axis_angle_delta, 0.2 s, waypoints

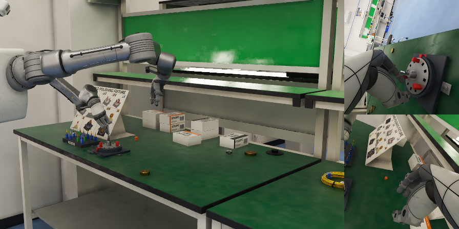R 661 -396 242, -5 8 -100, 75 66 2, 40, tips 14 23 134, 26 79 135, 7 79 135, -11 43 71. L 557 -177 93, 26 -41 -87, 76 65 -8, 10, tips 15 -31 134, 17 -70 136, 7 -46 79, -11 -43 71. Base. Camera -944 -1372 515, 86 47 -18, 48 -88 0

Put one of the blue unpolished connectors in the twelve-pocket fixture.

right position: 0.0 0.0 0.0; rotation: -0.99 -0.05 -0.12 0.2; gripper: 4.0; thumb: 0.0 -0.1 0.0; index: 0.0 0.0 0.0; middle: 0.0 0.0 0.0; ring: 0.0 0.0 -0.1
left position: 1.2 3.0 1.3; rotation: -0.89 -0.25 0.37 0.5; gripper: 1.0; thumb: 0.0 0.0 0.0; index: -0.1 0.0 -0.1; middle: 0.0 -0.1 0.1; ring: 0.0 0.0 -0.1
base: 0.0 0.0 0.0
